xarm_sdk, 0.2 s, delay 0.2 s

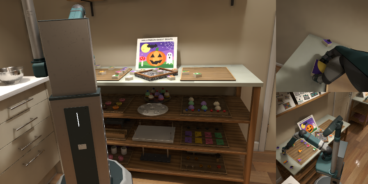R 718 11 34, 10 36 -93, 85 -51 -11, 42, tips 15 18 124, 21 74 125, 4 75 126. Base. Camera -1274 -235 402, 95 -9 -31, -12 -99 -6
arm.set_servo_cartesian([718.1, 11.1, 34.0, -173.3, -20.9, 56.7])
arm.set_gripper_position(370)
arm.move_thumb(15.2, 17.5, 124.4)
arm.move_index(20.9, 73.8, 125.1)
arm.move_middle(4.3, 74.7, 125.6)
base.move(0.0, 0.0, 0.0)

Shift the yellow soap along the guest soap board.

arm.set_servo_cartesian([696.9, -22.1, 51.3, -175.0, -17.4, 60.1])
arm.set_gripper_position(242)
arm.move_thumb(15.4, 24.7, 123.6)
arm.move_index(20.8, 69.6, 124.4)
arm.move_middle(4.3, 72.4, 124.9)
base.move(0.1, 0.0, 0.0)
